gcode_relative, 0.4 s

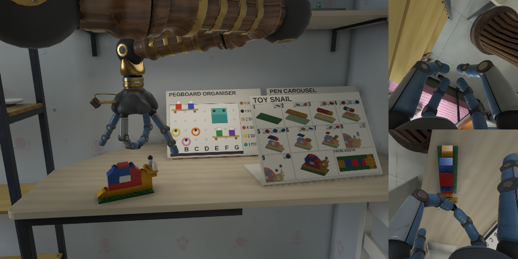R 542 -179 134, 0 0 -100, 98 -20 0, 9, tips 0 -14 162, 131 0 170, 0 15 162, -122 0 174. L 386 428 295, 0 0 -100, 0 -100 0, 30, tips 0 25 178, 25 0 178, 0 -25 178, -25 0 178. Camera -227 -487 374, 96 17 -23, 17 -99 -2

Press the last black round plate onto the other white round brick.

T1 G91 G1 X-12.7 Y-47.8 Z-23.5 A0.3 B-0.3 C-0.4 S0.0
T2 G91 G1 X-0.2 Y-0.5 Z0.3 A0.0 B0.0 C0.0 S29.9
